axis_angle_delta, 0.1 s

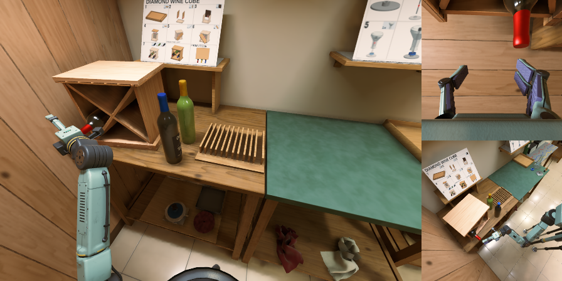R 756 463 185, 65 76 -3, -1 -4 -100, 94. Base. Camera 241 -10 508, 78 -9 -63, -11 -99 0

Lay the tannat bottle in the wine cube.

position: -1.3 -0.8 -0.4; rotation: -0.71 0.20 -0.67 8.2
base: 0.0 0.0 0.0
